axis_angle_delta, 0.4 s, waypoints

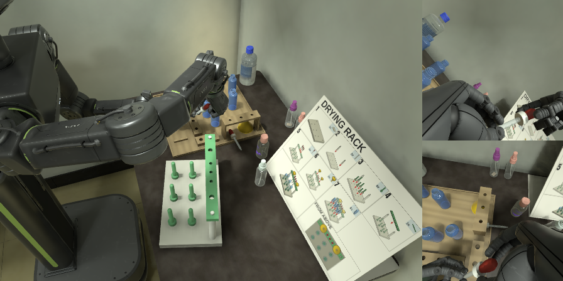R 546 -35 192, -43 46 -78, 78 -24 -58, 25, tips 13 20 104, 20 59 105, 5 58 105, -8 34 56, -18 33 50. L 516 5 143, 42 -89 20, -90 -43 -1, 1, tips 12 -32 104, 19 -45 104, 5 -46 105, -9 -35 50, -18 -34 46. Base. Camera 383 -762 875, 15 65 -75, 97 -24 -1

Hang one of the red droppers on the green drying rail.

right gripper: 1.3; thumb: 0.0 0.4 0.0; index: 0.0 -0.6 0.0; middle: 0.0 -0.8 0.0; ring: 0.0 0.0 0.0; little: 0.0 -0.1 -0.1
left position: 0.0 0.0 0.0; gripper: 0.0; thumb: 0.0 -0.3 0.0; index: 0.0 0.0 0.0; middle: 0.0 0.2 -0.1; ring: 0.0 0.0 0.0; little: 0.0 0.0 0.0
base: 0.0 0.0 0.0
